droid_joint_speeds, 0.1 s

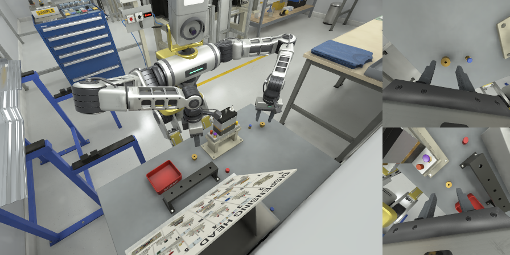R joints 129 49 -119 129 -70 73 9, 330 -163 144, 2 5 -100, 89 -46 -1, 49. L joints 99 58 -106 121 -91 80 17, 372 223 54, 0 0 -100, -71 -71 0, 49. Torso joints 338. Base. Camera 722 -428 714, -58 36 -73, 57 82 -5

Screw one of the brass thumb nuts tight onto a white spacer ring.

[-0.42, -0.09, -0.37, 0.03, -0.61, -0.32, 0.28, 0.56, 0.01, 0.00, 0.01, 0.00, 0.01, 0.01, 0.00, 0.55, -0.004, 0.000, 0.000, 0.00]
